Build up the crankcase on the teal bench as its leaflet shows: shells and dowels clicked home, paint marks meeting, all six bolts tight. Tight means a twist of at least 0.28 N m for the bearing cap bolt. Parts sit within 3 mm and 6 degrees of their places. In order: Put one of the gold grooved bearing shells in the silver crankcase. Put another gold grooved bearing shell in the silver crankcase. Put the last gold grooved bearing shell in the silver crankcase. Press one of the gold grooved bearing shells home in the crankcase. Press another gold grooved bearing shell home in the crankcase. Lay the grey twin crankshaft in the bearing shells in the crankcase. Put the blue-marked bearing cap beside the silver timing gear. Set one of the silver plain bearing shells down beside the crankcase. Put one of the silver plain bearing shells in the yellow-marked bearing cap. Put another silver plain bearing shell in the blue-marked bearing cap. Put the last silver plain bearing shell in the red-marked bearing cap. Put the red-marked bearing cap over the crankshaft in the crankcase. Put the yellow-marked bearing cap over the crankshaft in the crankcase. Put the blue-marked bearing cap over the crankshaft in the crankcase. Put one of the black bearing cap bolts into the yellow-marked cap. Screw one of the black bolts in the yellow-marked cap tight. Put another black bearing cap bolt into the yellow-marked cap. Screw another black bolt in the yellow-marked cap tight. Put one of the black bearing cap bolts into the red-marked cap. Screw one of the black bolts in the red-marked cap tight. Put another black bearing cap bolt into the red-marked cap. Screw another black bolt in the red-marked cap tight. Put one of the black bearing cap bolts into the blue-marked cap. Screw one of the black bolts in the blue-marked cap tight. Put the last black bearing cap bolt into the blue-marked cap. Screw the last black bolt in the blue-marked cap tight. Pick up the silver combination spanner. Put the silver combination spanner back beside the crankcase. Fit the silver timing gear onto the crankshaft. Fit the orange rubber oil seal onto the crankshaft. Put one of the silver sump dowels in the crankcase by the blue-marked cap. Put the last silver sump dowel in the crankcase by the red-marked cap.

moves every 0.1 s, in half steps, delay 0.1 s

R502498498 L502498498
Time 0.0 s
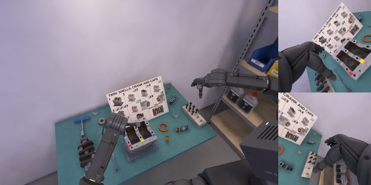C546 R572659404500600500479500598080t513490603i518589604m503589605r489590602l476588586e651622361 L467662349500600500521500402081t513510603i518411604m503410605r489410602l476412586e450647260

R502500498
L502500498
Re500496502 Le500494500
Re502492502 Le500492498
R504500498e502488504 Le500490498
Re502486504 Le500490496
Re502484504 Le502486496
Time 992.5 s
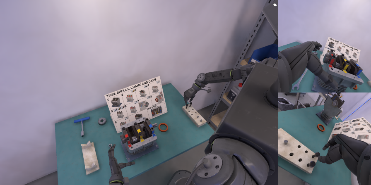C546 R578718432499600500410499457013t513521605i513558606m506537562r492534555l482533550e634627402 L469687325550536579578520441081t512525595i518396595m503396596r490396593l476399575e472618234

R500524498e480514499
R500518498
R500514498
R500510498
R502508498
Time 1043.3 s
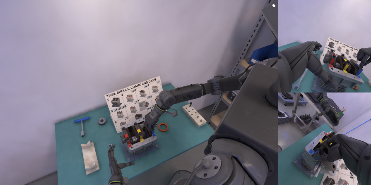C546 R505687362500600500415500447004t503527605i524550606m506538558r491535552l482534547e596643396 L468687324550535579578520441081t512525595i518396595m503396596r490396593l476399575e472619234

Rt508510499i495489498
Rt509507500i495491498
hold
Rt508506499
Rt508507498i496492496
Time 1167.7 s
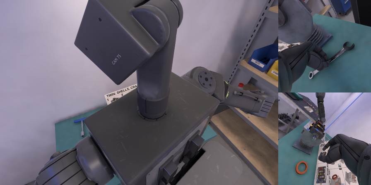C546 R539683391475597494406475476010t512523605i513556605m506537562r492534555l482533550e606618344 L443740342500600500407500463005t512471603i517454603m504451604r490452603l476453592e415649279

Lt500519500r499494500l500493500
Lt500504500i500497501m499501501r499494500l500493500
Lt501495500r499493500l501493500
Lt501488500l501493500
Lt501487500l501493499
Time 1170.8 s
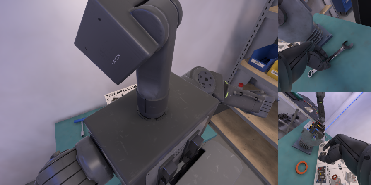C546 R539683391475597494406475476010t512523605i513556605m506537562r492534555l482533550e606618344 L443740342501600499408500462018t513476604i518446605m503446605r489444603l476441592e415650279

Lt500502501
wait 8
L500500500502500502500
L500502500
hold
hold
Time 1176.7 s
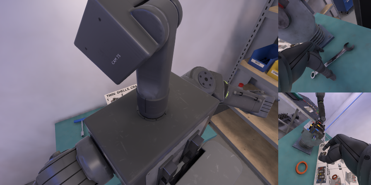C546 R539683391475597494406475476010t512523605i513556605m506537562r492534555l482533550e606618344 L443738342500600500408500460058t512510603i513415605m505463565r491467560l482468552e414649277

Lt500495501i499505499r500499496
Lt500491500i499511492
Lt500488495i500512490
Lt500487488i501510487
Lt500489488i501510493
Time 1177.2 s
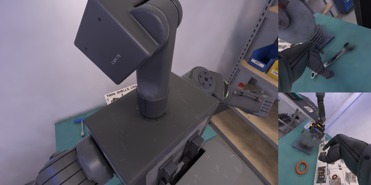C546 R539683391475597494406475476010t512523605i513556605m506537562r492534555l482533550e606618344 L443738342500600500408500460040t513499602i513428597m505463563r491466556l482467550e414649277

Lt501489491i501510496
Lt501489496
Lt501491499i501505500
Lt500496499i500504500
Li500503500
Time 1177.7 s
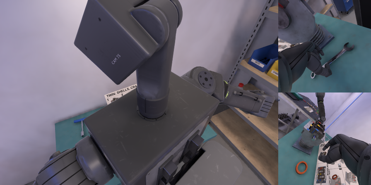C546 R539683391475597494406475476010t512523605i513556605m506537562r492534555l482533550e606618344 L443738342500600500408500460018t514482591i514440591m505464563r491466556l482467550e414649277

Li500502500
Lt500498500
Lt501500500i500502500
Lt501497500i501504499m500500498r500500498l500500499
Lt500500501i500501500m500500499r500501500l500501500
Lt500497499i500502499r500500499l500501500
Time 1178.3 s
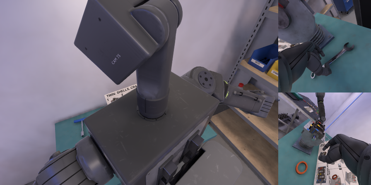C546 R539683391475597494406475476010t512523605i513556605m506537562r492534555l482533550e606618344 L443738342500600500408500460013t514480590i515444591m505464562r492466555l482467549e414649277

Lt500499500i499498500m500500501r500500501l500500501
hold
Li500498501
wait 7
L496502498500498500500
L494506496500496500500
L494510496
L496514496500496500500
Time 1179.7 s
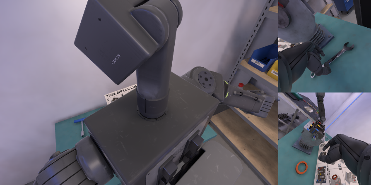C546 R539683391475597494406475476010t512523605i513556605m506537562r492534555l482533550e606618344 L443738342500600500409500460013t514479590i514442592m505464562r492466556l482467550e414649277

L498514498
L500514498
L500512498500500500500
L500512498
L500510498
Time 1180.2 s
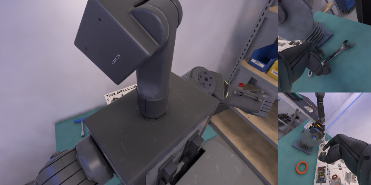C546 R539683391475597494406475476010t512523605i513556605m506537562r492534555l482533550e606618344 L442741342500600500409500458013t514479590i514442592m505464562r492466556l482467550e416650278

L500508498
hold
L500504498
L500506498
L500506498
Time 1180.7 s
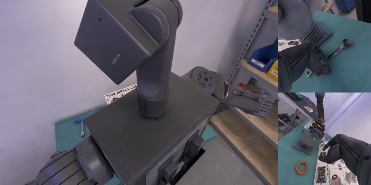C546 R539683391475597494406475476010t512523605i513556605m506537562r492534555l482533550e606618344 L442742342500600500409500458013t514479590i514442592m505464562r492466556l482467550e417650279

L500506498
L500506498
L500506498
L500506498
hold
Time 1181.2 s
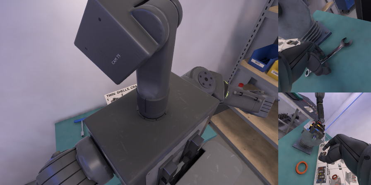C546 R539683391475597494406475476010t512523605i513556605m506537562r492534555l482533550e606618344 L442744342500600500409500458013t514479590i515442592m505464562r492466556l482467550e418651280

hold
L500498498
Li499499501
hold
hold
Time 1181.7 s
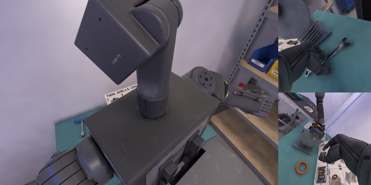C546 R539683391475597494406475476010t512523605i513556605m506537562r492534555l482533550e606618344 L443744342500600500409500458013t514479590i514443591m505464562r492466556l482467550e418651280

hold
hold
hold
L500502498
Li499499500
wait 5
Lt500495500i500504501
hold
Li500505500
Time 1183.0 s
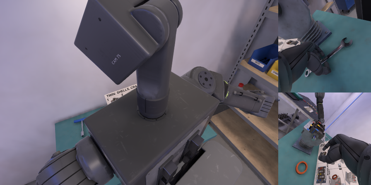C546 R539683391475597494406475476010t512523605i513556605m506537562r492534555l482533550e606618344 L443744342500600500409500458010t514477590i514444591m505464562r492466556l482467550e418651280

L498502496i500505500
Li500505500
Lt500499500i500504500
Lt500498500i500504500
Lt500501500i500500501
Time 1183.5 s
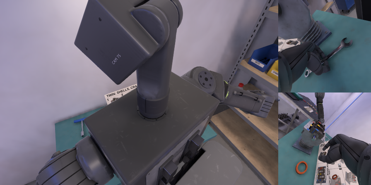C546 R539683391475597494406475476010t512523605i513556605m506537562r492534555l482533550e606618344 L443744342500600500409500458003t514473590i515451591m505464562r492466556l482467550e418651280

Lt500499499i500502499m500500499r500500499l500500499
Lt501497498i501503498m500500497r500500497l500500498
Ll501500498
Lt501496499i501504499m500500497l501500498
Lm500500497r500500498l501500498
Lr500500498l500500498
Lm500500497r500500498l500500498
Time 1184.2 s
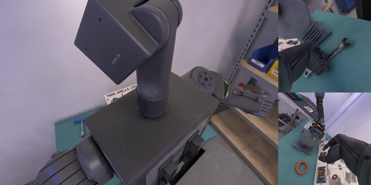C546 R539683391475597494406475476010t512523605i513556605m506537562r492534555l482533550e606618344 L442744342500600500409500458003t515473590i516452591m505463559r492466553l483467548e418651280

L500502498r500500498l500500498
hold
Lm500499498r500499498l500499499
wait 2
L500498498
L500492498
L500486498
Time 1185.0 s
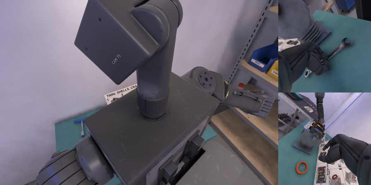C546 R539683391475597494406475476010t512523605i513556605m506537562r492534555l482533550e606618344 L443744342500600500409500458003t515473590i516452591m505462554r492466549l482466544e418651280

L500480498
L500476498
L500476498
L500482498t500495498i500504499r500499499l500499499
hold
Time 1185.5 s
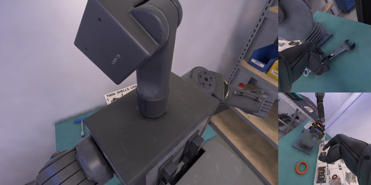C546 R539683391475597494406475476010t512523605i513556605m506537562r492534555l482533550e606618344 L442741342500600500409500458002t515473590i516453591m505462554r492466549l482466544e416650278

hold
hold
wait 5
L496498500500494500500
L490498500500488500500
L482498503500478500500
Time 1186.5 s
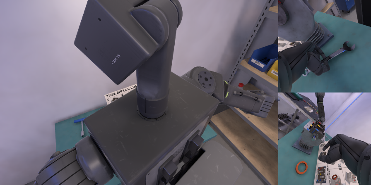C546 R539683391475597494406475476010t512523605i513556605m506537562r492534555l482533550e606618344 L442739342500600500409500457002t514472591i515453591m505462554r492465548l482465544e415649277

L478500505500470500500
L474500505502464500500
L474500505502462500500
L474498505502462500500
L474500505500462500500
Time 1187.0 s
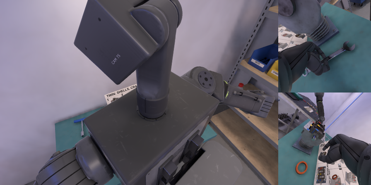C546 R539683391475597494406475476010t512523605i513556605m506537562r492534555l482533550e606618344 L438739343500600500420500440002t514472591i515453591m505462554r492465548l482465544e415649274

L474500505500462500500
L474498507500462500500
L474498507502462500500
L474498507502462500500
L474500507500462500500
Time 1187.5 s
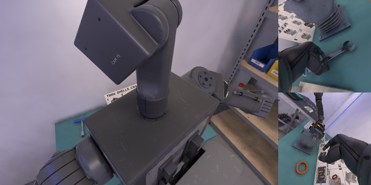C546 R539683391475597494406475476010t512523605i513556605m506537562r492534555l482533550e606618344 L433739344500600500437500422002t514472591i515453591m505462554r492465548l482465544e414649270

L474498507500462500500
L474500505500462500500
L474500507502462500500
L474500507500462500500
L474500507500464502500
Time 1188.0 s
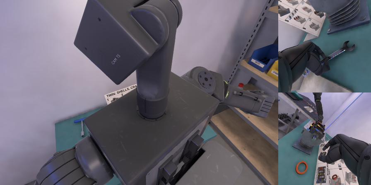C546 R539683391475597494406475476010t512523605i513556605m506537562r492534555l482533550e606618344 L427740346501600500463500407002t514472591i516453591m505462554r492465548l482465544e416650267

L476502505500468502500
L480504503500472502500
L488508500
L492510500500490500500
L498508498
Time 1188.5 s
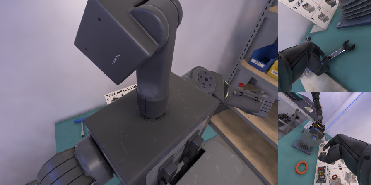C546 R539683391475597494406475476010t512523605i513556605m506537562r492534555l482533550e606618344 L423740347500600500484500401002t514472591i516453591m505462554r492465548l482465544e421653265

hold
hold
hold
hold
hold
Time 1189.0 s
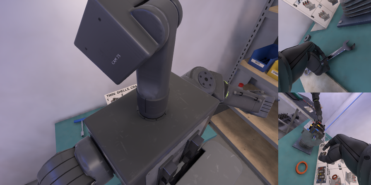C546 R539683391475597494406475476010t512523605i513556605m506537562r492534555l482533550e606618344 L423741347501600500486500401002t514472590i515453592m505462554r492465548l482465544e422653266

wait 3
Lt502495498
hold
L500502498
L500504498
hold
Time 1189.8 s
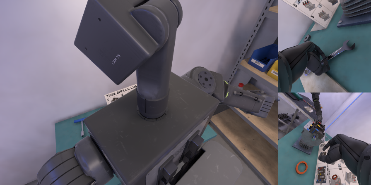C546 R539683391475597494406475476010t512523605i513556605m506537562r492534555l482533550e606618344 L423741347501600500486500401002t514472590i515453592m505462554r492465548l482465544e422653266

hold
hold
Lt501498500i501503499
Lt500499500i500501500
Lt500501500i500499500
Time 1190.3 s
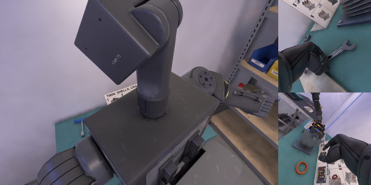C546 R539683391475597494406475476010t512523605i513556605m506537562r492534555l482533550e606618344 L423742347501600500486500401002t515472590i515452592m505462554r492465548l482465544e422653266

Lt500502500i500498499
Lt500503500i500498499
Lt500504500i500498499
Lt500505501i499493500m500501503r500500502l500501502
Lt500503500i499494500m500500505l500502503
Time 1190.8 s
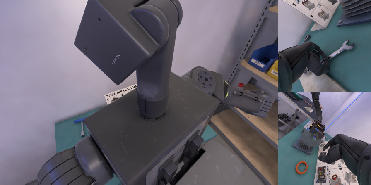C546 R539683391475597494406475476010t512523605i513556605m506537562r492534555l482533550e606618344 L423742347501600500486500401006t514475590i515449592m505462554r492465548l482465544e422653266

Lt500501500m500500505r500501505l500501502
Lm500500505r500500503l501502503
Lr500500503
Lm500500503l501501502
Lr500500502l500500501
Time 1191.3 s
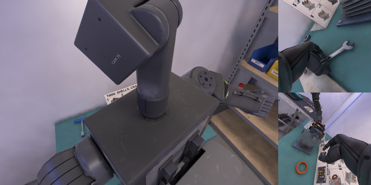C546 R539683391475597494406475476010t512523605i513556605m506537562r492534555l482533550e606618344 L423742347501600500486500401011t514477590i514443592m505463561r492465553l482468548e422653266

Lm500500501
Ll500500501
Lr500501501
Ll500499501
L500494498
L500488500
L500480500502502500500
L500474498500506500500
L498470498500508502500
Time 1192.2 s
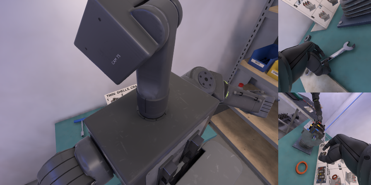C546 R539683391475597494406475476010t512523605i513556605m506537562r492534555l482533550e606618344 L423741347501600500486500401011t514477590i514443592m505463562r492466555l482467550e422653265

L498472500500510502500
L498478500500508500500
L500484502502506500500
hold
L500496498500502500500
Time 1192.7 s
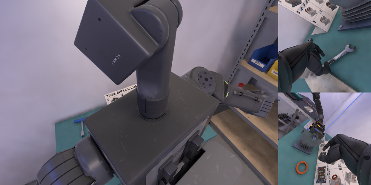C546 R539683391475597494406475476010t512523605i513556605m506537562r492534555l482533550e606618344 L422735348500600500480500402011t514477590i514443592m505463562r492466555l482467550e419652263

hold
hold
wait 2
Lt500502503i500497504m500500503
Lt500510510i500488511m499497517r500501510l500501503
Lt500520514i501476513m498479535r498492532l501501519
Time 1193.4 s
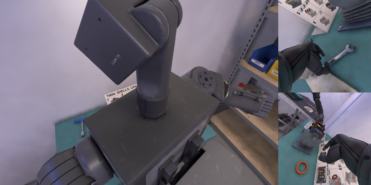C546 R539683391475597494406475476010t512523605i513556605m506537562r492534555l482533550e606618344 L422735348500600500479500402012t514478591i514442593m505463563r492466555l482467550e418651263

Lt500525510i503473507m498459537r497469545l498482538
Lt499523503i504484502m499452524r496447534l493452534
Lt498514499i503493499m500468508r498456515l493449516
Li501498499m500484500r501478501l496464498
Lr501489498l500485494
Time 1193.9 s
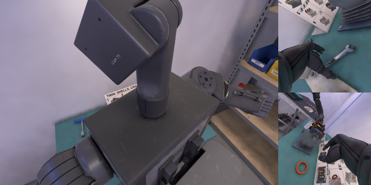C546 R539683391475597494406475476010t512523605i513556605m506537562r492534555l482533550e606618344 L422735348500600500479500402081t513509603i518413605m503414606r488418604l476422590e418651263

Lt500501500
Li500497499l501498499
hold
hold
hold
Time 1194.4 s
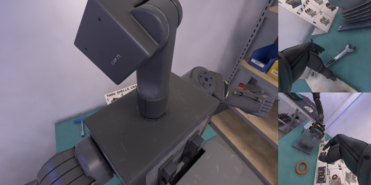C546 R539683391475597494406475476010t512523605i513556605m506537562r492534555l482533550e606618344 L422735348500600500479500402081t513511603i518412605m503411605r489411602l477413586e418651263

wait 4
L498500496t500499500i500502500m500502500r500502500l500501501
L498502492t500493501i500507501m500508500r500508500l500505503
Lt500488501i500511500m500512500r500512500l500509504
Lt500485501m500512500r500512500l500509504
L500502498t500487500i500504498m500512500r500512500l500508503
Lt500488500i500506499m500512500r500512500l500509502
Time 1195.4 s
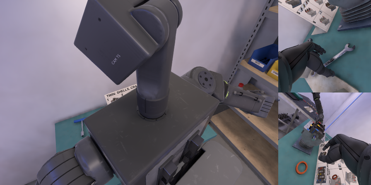C546 R539683391475597494406475476010t512523605i513556605m506537562r492534555l482533550e606618344 L422735347500600500479500402063t513499605i517425606m503422605r489422602l477421590e418651263

L500504500t500487500i500511500m500512500r500512500l500513501
L500504498t500488500i500512500m500512500r500512500l500513500
L500506498t500491500i500512500m500505500r500505500l500510500
L500508498t500497500i500505500m500505500r500505500l500505500
L500508498t500498500i500505500m500503500
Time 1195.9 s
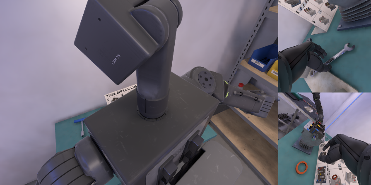C546 R539683391475597494406475476010t512523605i513556605m506537562r492534555l482533550e606618344 L422736347500600500479500402030t513481605i517438605m503439605r489440602l477438592e418651263

L498510498t500497499i500502500
L498510498t500499500
L498510498
L500510498
L500510498
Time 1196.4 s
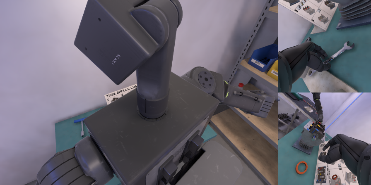C546 R539683391475597494406475476010t512523605i513556605m506537562r492534555l482533550e606618344 L422738347500600500479500402024t513479604i517442605m503442605r489442602l476440592e419652264

hold
L500504498
hold
hold
hold
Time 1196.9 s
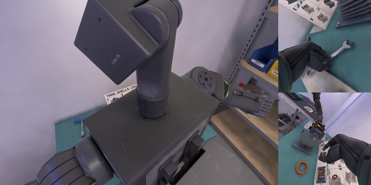C546 R539683391475597494406475476010t512523605i513556605m506537562r492534555l482533550e606618344 L422740347500600500479500402024t513479605i517442605m503442605r489442602l476440592e419652265

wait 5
L502502498t500495500i500505500m500505500r500505500l500505500
L502502498500498498500
Lt500495500i500505500m500505500r500505500l500505500
Lt500495500i500505500m500505500r500505500l501506500
Lt500495500i500505500m500505500r500505500l501506500
Lt500495500i500505500m500505500r500505500l500506500
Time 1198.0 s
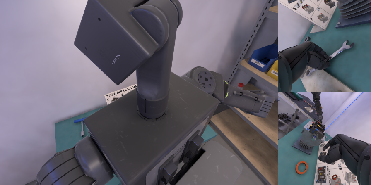C546 R539683391475597494406475476010t512523605i513556605m506537562r492534555l482533550e606618344 L422740347501600500480500402011t513473605i517449606m503449606r489449602l477448592e419652266

Lt500498499i500501499m500501499r501501500l500505500
Lt501491497i500504499m500502499r501502499
Lt501484494i500507497m500503498r501503499
Lt502480493i500509497m500505498
Lt501482493i499510496
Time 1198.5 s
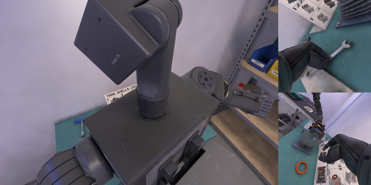C546 R539683391475597494406475476010t512523605i513556605m506537562r492534555l482533550e606618344 L422740347501600500480500402008t513471604i518450605m503450605r490451602l477454592e419652266

Lm501505498l500501500
Lr500503499
Li500511496
hold
hold
L500494498
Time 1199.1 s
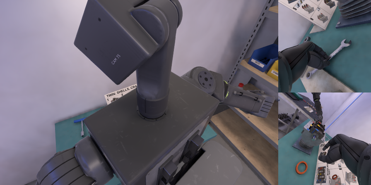C546 R539683391475597494406475476010t512523605i513556605m506537562r492534555l482533550e606618344 L422740347501600500480500402007t514470604i518450605m504451605r490452602l477455592e419652266

L500488498
L500482498
L500476498
L500470498
L498470498
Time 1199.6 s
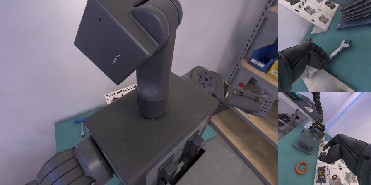C546 R539683391475597494406475476010t512523605i513556605m506537562r492534555l482533550e606618344 L422737347501600500480500402007t514470604i518450605m504451605r490452602l477455592e419652264

L498478498
hold
hold
hold
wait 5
L500482500502502500500
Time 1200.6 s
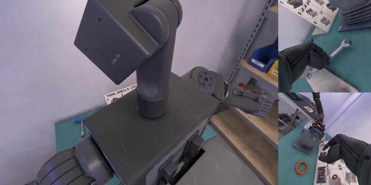C546 R539683391475597494406475476010t512523605i513556605m506537562r492534555l482533550e606618344 L422734347501600500480500402007t514470604i518450605m504451605r490452602l477455592e418651262

L502462502502504500500
L502434502500508500500
L504414504500510500500
L504400508500514502500
L508396512500518500500
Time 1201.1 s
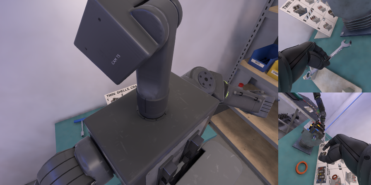C546 R539683391475597494406475476010t512523605i513556605m506537562r492534555l482533550e606618344 L423723348500600500476501403007t514470604i518450605m504451605r490452602l477455592e415649259

L511396520500522500500
L513398528500526500500
L517400536500528500500t499483494r500503499
L519402539500532500500
L521404541500534498500
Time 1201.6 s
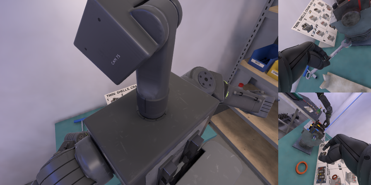C546 R539683391475597494406475476010t512523605i513556605m506537562r492534555l482533550e606618344 L425702353499600501460500408007t513470604i518450605m504451605r489452602l477455592e408643259

L523406543500534500500
L529416549500534500500
L540428557502536502500
L552450564502534502500
L560472570504532504500
